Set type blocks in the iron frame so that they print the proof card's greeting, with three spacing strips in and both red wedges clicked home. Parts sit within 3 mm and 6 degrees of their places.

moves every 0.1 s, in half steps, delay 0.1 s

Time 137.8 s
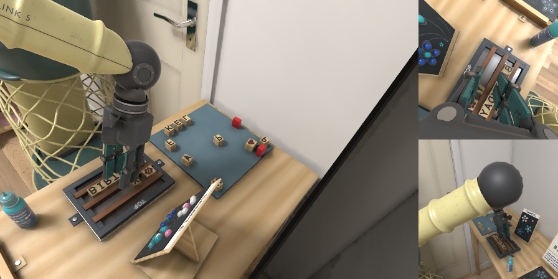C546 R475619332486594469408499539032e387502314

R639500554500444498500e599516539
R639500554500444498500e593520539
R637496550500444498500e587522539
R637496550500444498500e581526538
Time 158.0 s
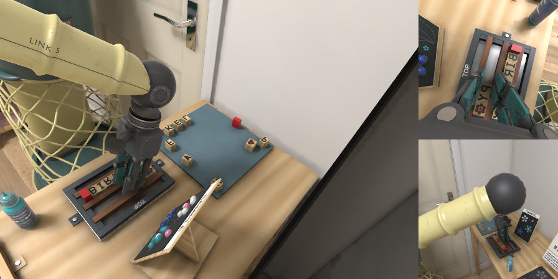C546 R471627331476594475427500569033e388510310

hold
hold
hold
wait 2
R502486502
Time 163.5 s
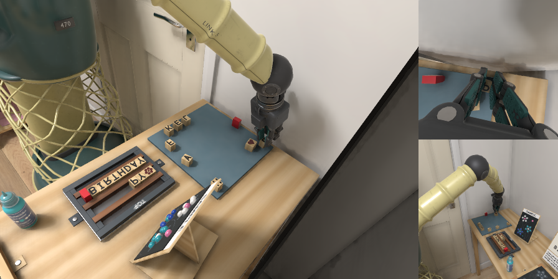C546 R558627375526594522564500423017e443506358

hold
hold
R500470500
R498444498
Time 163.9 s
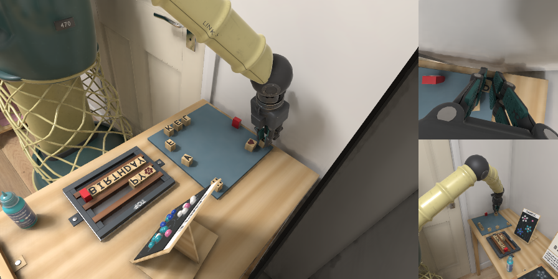C546 R558626375526594522564500423017e443506358

R494444496500498500500e478472491
R486464494502494500500
R472480483502486498500
R455486475502476498500
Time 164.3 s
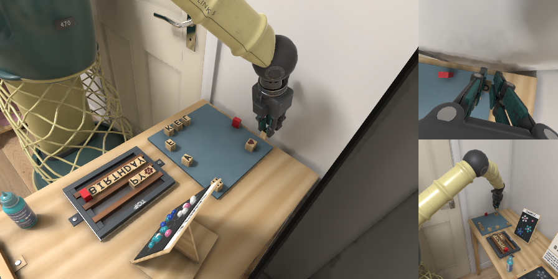C546 R555616373526594523568499427017e437500355

R427488462504462498500
R405494447506450498500e421518396
R392498437508442498500e409532385
R386500435508438498500e409540391
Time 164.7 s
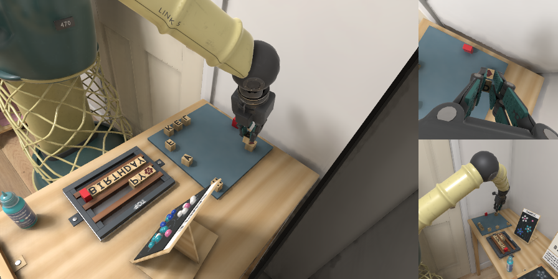C546 R536614363519592534589499454017e421502335

R382498435508436498500
R380500437508434500500
R378502438508434502500e424536432
R380504441508434504500e430536442
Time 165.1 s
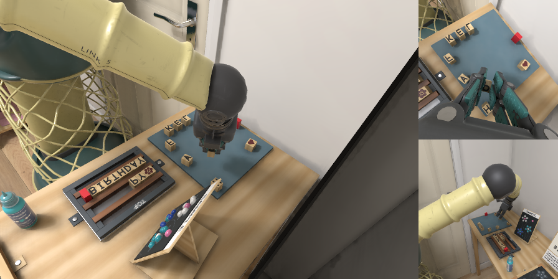C546 R514614350504590543600499494017e406508321

R382500437508434504500e435528454
R384500437508436504500e443522464
R392498441508440506500e451516473
R401500447506444506500e461512479
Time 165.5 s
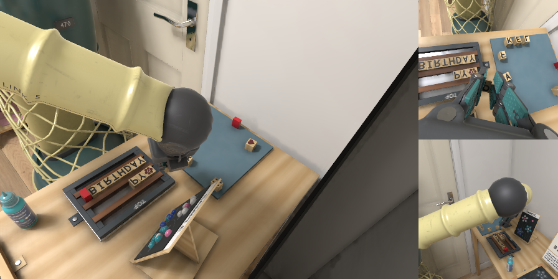C546 R489614337482588545592498540017e391514309

R415506458504450506500e468510483
R427514466504460506500
R447520474502470504500
R464520483500480504500
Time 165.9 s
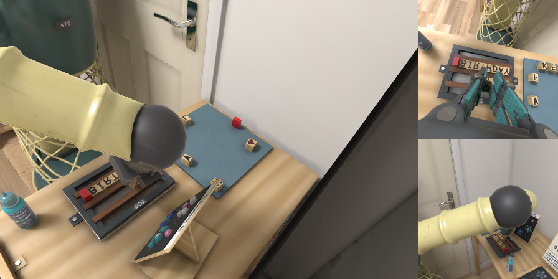C546 R470617327465585539572499569017e381516305

R478514493500488504500
R490506498
R498500500500498500500
R500500500
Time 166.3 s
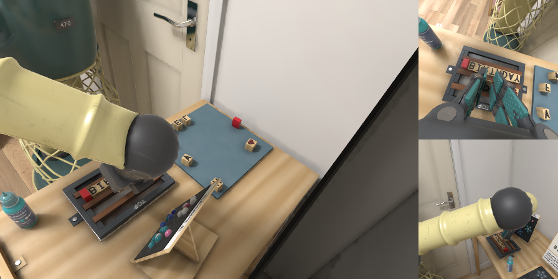C546 R467619326461585537569500573017e381517304

hold
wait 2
R498510502
R496518502
R498520502500498500500
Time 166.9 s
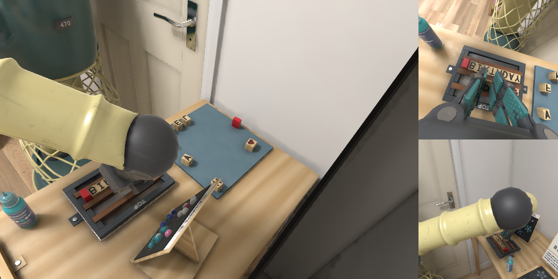C546 R467619326461585536568500573017e381517304

R502514500
R504510498496500496500
R502506498494500492500
R498506504488500488500e476492495
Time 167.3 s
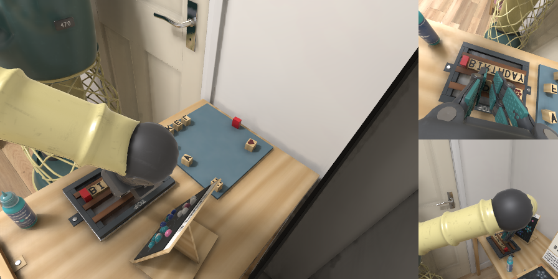C546 R467623326462585535568500573017e382518304

R496510506482500483500
R496512506485500482500
R496512506488500486500
R498510504492500492500
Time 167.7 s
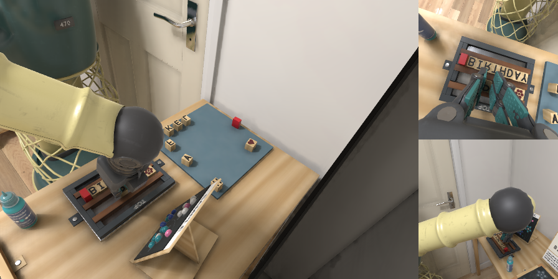C546 R466625327472592526568500574017e377515304

R502506504
R502502504
hold
hold
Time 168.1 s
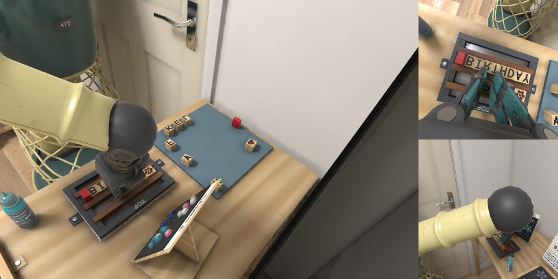C546 R466627328475594523568500574017e376514304

R500500500500500500515
R500500500500500500505
R498500500
hold
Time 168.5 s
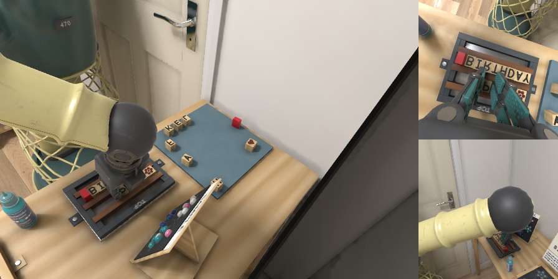C546 R466627327475594523568500574022e376514304

hold
hold
R500486500
R502474500500502500500
R508468506500510500500
